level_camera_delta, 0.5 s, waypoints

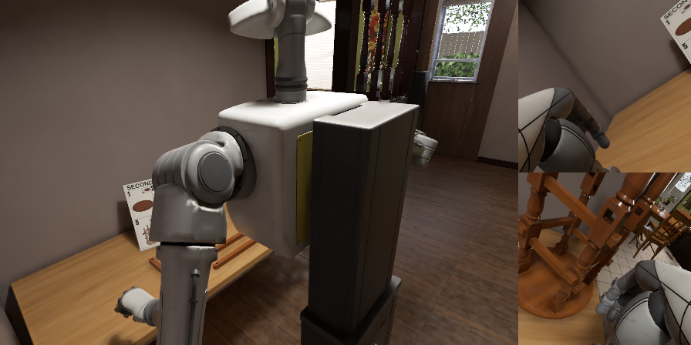R 301 486 1364, -4 100 0, -31 -1 95, 36, tips 14 25 134, 25 77 136, 6 77 136, -12 78 132. L -408 708 658, -51 82 28, 72 58 -39, 13, tips 15 -30 134, 17 -72 135, 7 -47 80, -11 -43 71. Base. Camera 1411, -2 39 92, 100 4 0

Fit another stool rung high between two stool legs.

R362586380501446495501t500500500i500499499m500500500r500500500 L500500500500500500500t500500500i500500500m500500500r500500499 B500500500
